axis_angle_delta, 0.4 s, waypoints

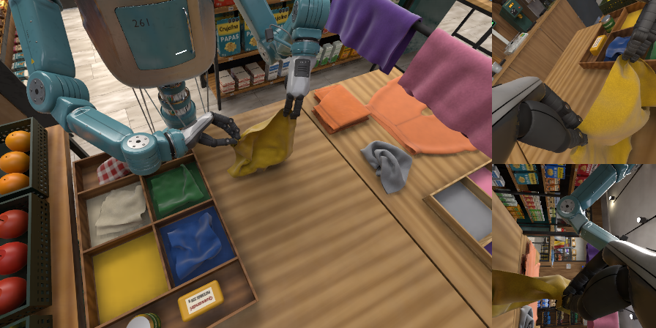R 548 69 926, 35 78 -52, -69 59 42, 0, tips 12 42 123, 17 52 124, 3 52 124. L 550 228 960, 4 -2 -100, -88 47 -5, 0, tips 13 -40 125, 22 -47 125, 4 -50 125. Base. Camera 884 -71 1379, -47 26 -85, 42 91 4

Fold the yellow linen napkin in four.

right position: -0.8 0.4 -0.4; rotation: 0.63 0.38 0.68 0.1; gripper: 0.0; thumb: 0.7 2.2 -1.0; index: 0.2 -1.4 -0.7; middle: 0.1 -0.8 -0.4
left position: -0.8 0.4 -0.5; rotation: 0.22 0.35 -0.91 1.0; thumb: 0.5 -2.8 -1.3; index: -0.2 1.6 -0.7; middle: 0.1 1.0 -0.5
base: 0.0 0.0 0.0
